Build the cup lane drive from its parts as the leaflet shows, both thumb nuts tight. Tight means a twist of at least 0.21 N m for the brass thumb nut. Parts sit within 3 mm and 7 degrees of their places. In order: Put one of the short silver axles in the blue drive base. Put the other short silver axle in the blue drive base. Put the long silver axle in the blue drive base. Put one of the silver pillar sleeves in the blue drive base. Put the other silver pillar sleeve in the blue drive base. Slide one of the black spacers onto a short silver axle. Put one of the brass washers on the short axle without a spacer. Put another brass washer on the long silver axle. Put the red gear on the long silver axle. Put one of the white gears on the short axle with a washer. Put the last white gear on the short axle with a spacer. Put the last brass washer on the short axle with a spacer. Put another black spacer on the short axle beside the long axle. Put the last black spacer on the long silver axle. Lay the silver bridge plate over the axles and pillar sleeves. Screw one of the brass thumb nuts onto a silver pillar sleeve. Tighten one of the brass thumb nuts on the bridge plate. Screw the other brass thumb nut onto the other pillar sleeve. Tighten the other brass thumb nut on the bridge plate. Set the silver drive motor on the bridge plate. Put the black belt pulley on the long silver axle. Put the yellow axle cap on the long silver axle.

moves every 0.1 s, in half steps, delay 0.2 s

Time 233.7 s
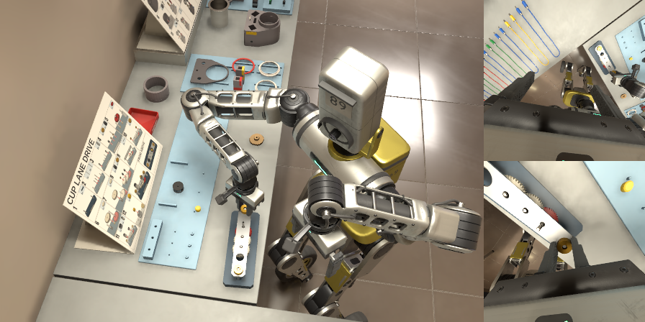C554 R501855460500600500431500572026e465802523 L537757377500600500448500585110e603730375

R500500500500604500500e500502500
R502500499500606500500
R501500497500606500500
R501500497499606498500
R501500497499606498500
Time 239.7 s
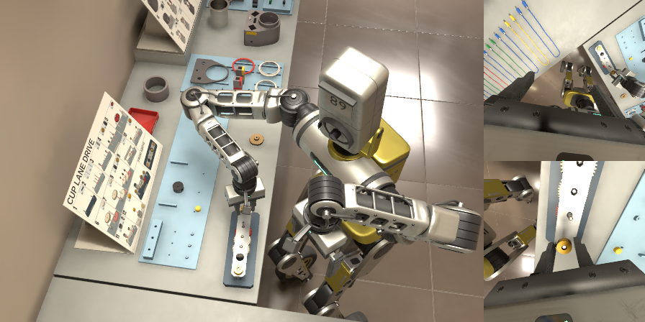C554 R501855460500600500404500471035e464801523 L537757377500600500448500585110e603730375

R500500500501518502500
R498500501500552500500e501498502
R498500501500588500500
R500500500500602500500
R500500500500606500500
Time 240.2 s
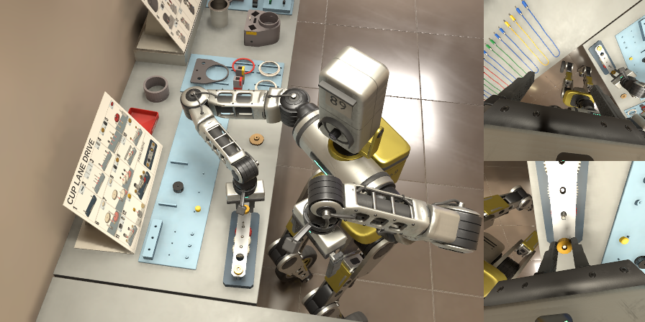C554 R501855460500600500400500510027e465801522 L537757377500600500448500585110e603730375

R500500500500606500500
R500500500500606500500e500502500
R500500500500604500500
R500500500500604500500
R502500499500606500500
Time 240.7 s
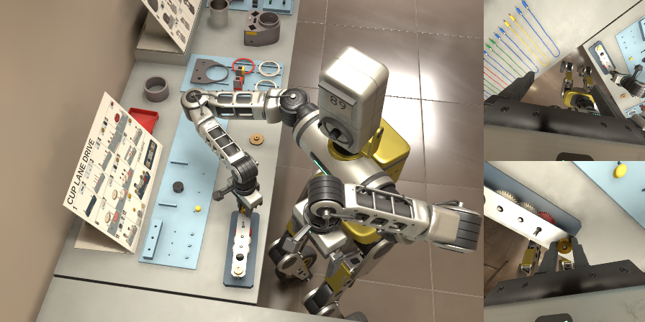C554 R501855460500600500455500589027e465803523 L537757377500600500448500585110e603730375

R502500499500606500500
R501500497500606500500
R501500497500606500500
R501500497500604500500e500504500
R501500497500604500500
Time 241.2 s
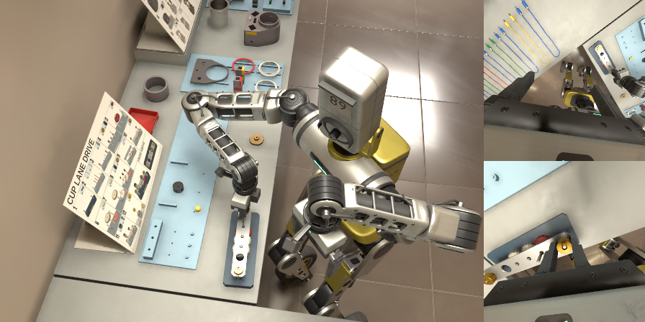C554 R501855460500600500543500590027e465805523 L537757377500600500448500585110e603730375

R501500497500606500500
R501500497500606500500
R500500496500606500500
R500500496500606500500
R498500496500604500500e500504500
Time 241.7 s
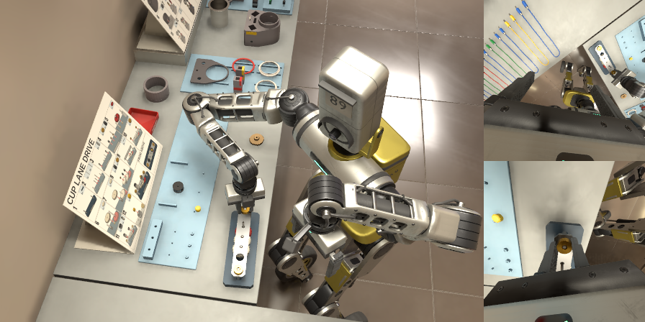C554 R501855461500600500599500512027e466807523 L537757377500600500448500585110e603730375

R498500496498604501500
R498500496498606501500
R498500496498606501500
R498500496500606500500
R498500496500606500500
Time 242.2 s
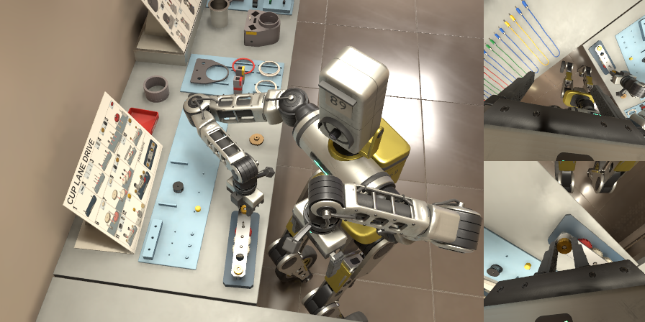C554 R501855460500600500563500422027e466810523 L537757377500600500448500585110e603730375

R497500497500606500500e502504499
R497500497501606502500
R497500499501606502500
R497500499500598500500
R497500499500560500500
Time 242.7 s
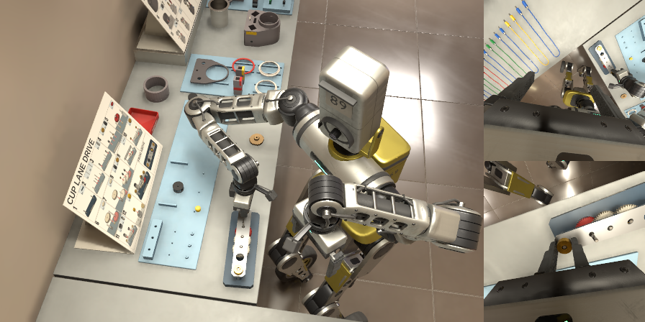C554 R501855460500600500468500405027e467812523 L537757377500600500448500585110e603730375

R497500499501522502500
hold
hold
R497500499500492500510
R497500499500480500509
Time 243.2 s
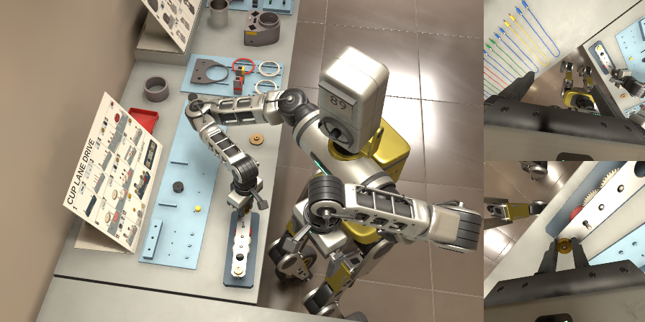C554 R501855460500600500435500424027e467814522 L537757377500600500448500585110e603730375

R500500500500446500500
R500500500500412500500
R500500500500398500500
R500500500500396500500e496484500
R500500500500394500500
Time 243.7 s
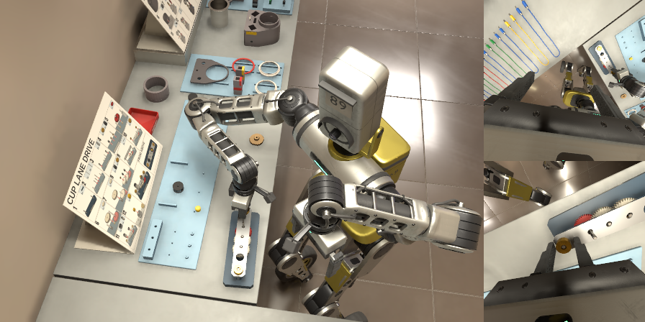C554 R501855460500600500479500402036e467813523 L537757377500600500448500585110e603730375

R500500500498394501500
R501500502500396500500
R501500502500396500500
R500500500500394500500
R500500500500394500500
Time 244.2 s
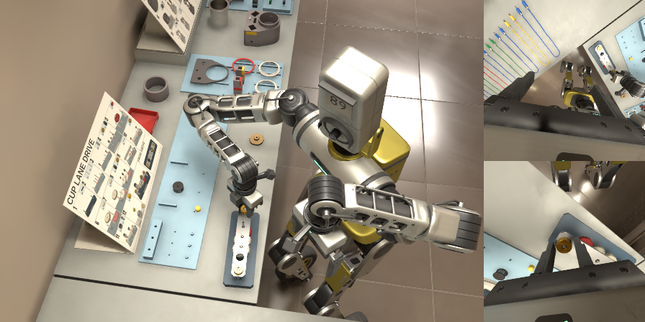C554 R501855460500600500571500430036e466810523 L537757377500600500448500585110e603730375

R500500500500396500500e497486499
R500500500500396500500
R500500500500394500500
R500500500500394500500
R499500498500394500500
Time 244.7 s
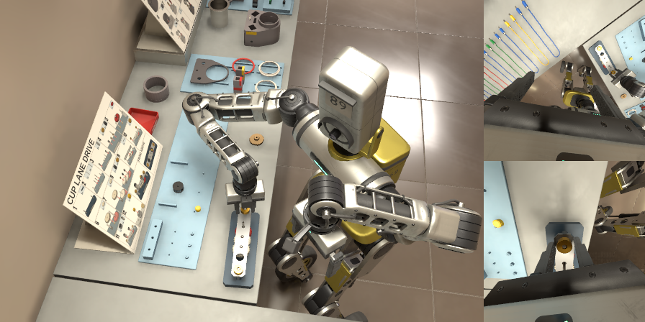C554 R501855460500600500594500533036e465807523 L537757377500600500448500585110e603730375

R500500500500396500500
R500500500500396500500
R500500500500394500500e498488501
R500500500500394500500
R500500500500396500500
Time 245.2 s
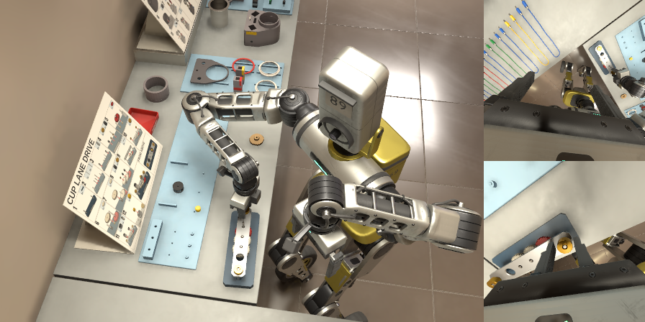C554 R501855460500600500532500595036e465806523 L537757377500600500448500585110e603730375

R500500500502396499500
R500500500502394499500
R500500500500394500500
R500500500500394500500
R500500500500394500500e497484499
